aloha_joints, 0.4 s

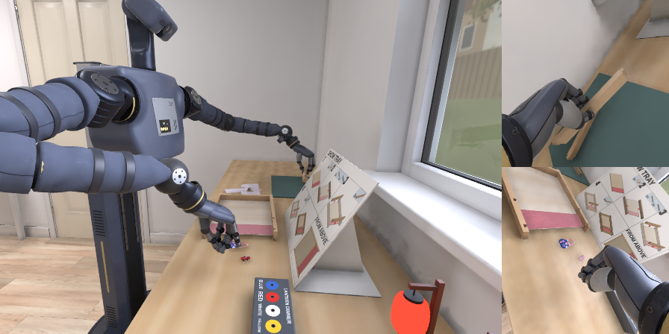R joints 44 78 -75 134 51 -40 17, 363 -209 73, 0 0 -100, 67 74 0, 0, tips 12 49 121, 21 49 125, 3 50 125, -12 51 122, -28 87 110. L joints 26 72 -31 80 92 -43 -27, 559 507 98, 12 -1 -99, -94 31 -11, 5, tips 18 -36 124, 21 -57 126, 4 -54 125, -12 -50 122, -28 -52 109. Torso joints 674. Base. Camera 573 -732 408, -22 95 -24, 97 24 2
[0.450, 1.251, -0.536, 1.397, 1.599, -0.745, -0.478, 0.05, 0.018, -0.036, 0.124, 0.021, -0.057, 0.126, 0.004, -0.054, 0.125, -0.012, -0.050, 0.122, -0.028, -0.052, 0.109, 0.764, 1.356, -1.304, 2.347, 0.894, -0.692, 0.295, 0.00, 0.012, 0.049, 0.121, 0.021, 0.049, 0.125, 0.003, 0.050, 0.125, -0.012, 0.051, 0.122, -0.028, 0.087, 0.110, 0.674, 0.000, 0.000, 0.000]

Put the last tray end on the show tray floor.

[0.311, 1.353, -0.491, 1.548, 1.768, -0.721, -0.631, 0.00, 0.014, -0.069, 0.107, 0.020, -0.034, 0.115, 0.005, -0.045, 0.120, -0.011, -0.045, 0.120, -0.028, -0.052, 0.109, 0.764, 1.356, -1.304, 2.347, 0.893, -0.692, 0.296, 0.00, 0.020, 0.074, 0.106, 0.019, 0.031, 0.116, 0.005, 0.041, 0.120, -0.012, 0.052, 0.122, -0.028, 0.088, 0.110, 0.674, 0.000, 0.000, 0.000]
